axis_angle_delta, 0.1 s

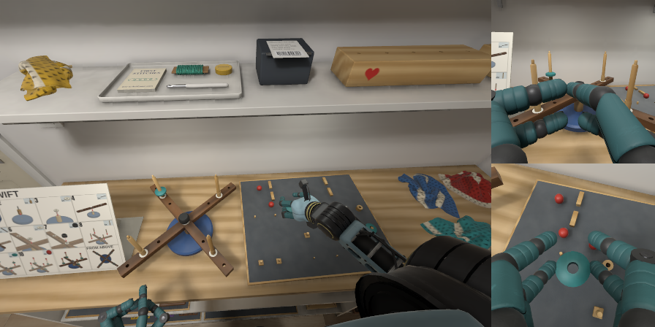R 414 -330 139, 73 -5 -69, -6 -100 0, 30, tips 19 -24 131, 19 23 131, -19 25 131, -19 -26 132. L 319 134 193, 89 -42 16, -43 -90 0, 0, tips 1 0 133, 19 -13 105, -19 -13 106, -19 13 105. Base. Head -24 46. Camera 124 -33 725, 64 -28 -72, -41 -91 0

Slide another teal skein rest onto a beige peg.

right position: 3.1 3.7 2.7; rotation: 0.01 0.00 1.00 3.5; gripper: 3.1; thumb: 0.0 0.0 0.0; index: 0.0 0.0 0.0; middle: 0.0 -1.1 -0.2; ring: 0.0 1.2 -0.3
left position: 0.0 0.0 0.0; rotation: -0.23 -0.72 -0.65 0.1; gripper: 0.0; thumb: 0.0 0.0 0.0; index: 0.0 0.0 0.0; middle: 0.0 0.0 0.0; ring: 0.0 0.0 0.0
base: 0.0 0.0 0.0
